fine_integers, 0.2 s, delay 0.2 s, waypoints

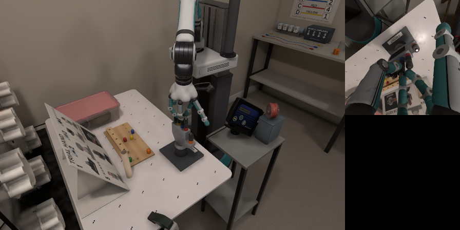R 395 476 237, 1 -2 -100, 98 19 1, 16, tips 0 -16 146, 100 -33 140, 8 12 146, -10 14 146, -89 -29 145. Base. Camera 730 1063 743, -35 -72 -60, -89 46 -3
39527,47645,23734,19836,24053,-131,1573,0,-1591,14631,9957,-3258,14015,805,1177,14650,-1010,1421,14644,-8899,-2893,14453,0,0,0

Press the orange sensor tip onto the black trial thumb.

41298,46716,28734,19833,24054,-61,4327,0,-3042,14675,11077,-3630,13033,1758,2409,14675,-1801,2479,14674,-10944,-3523,13158,5,4,-1
